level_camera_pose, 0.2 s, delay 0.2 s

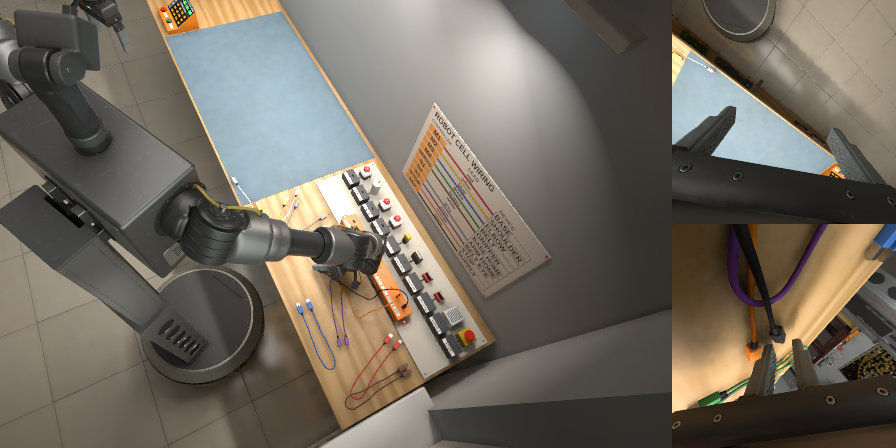R 87 1335 499, -79 61 12, -45 -43 -79, 21. L -547 849 982, 0 100 0, -81 0 59, 110. Base. Camera 1360, 10 89 44, 99 -11 0
R522834375421561512455457421021 L363712495500600500419500559110 B500500500

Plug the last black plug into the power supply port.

R525834373421561512455457421021
